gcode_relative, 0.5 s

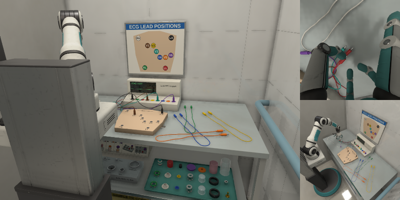R 582 297 66, 0 0 -100, 98 18 0, 40, tips 0 -28 133, 113 -37 129, 17 23 133, -16 22 132, -113 -37 129. Base. Camera -583 -430 570, 91 22 -35, 23 -97 -3

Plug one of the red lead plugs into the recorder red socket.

G91 G1 X0.3 Y-0.1 Z-17.3
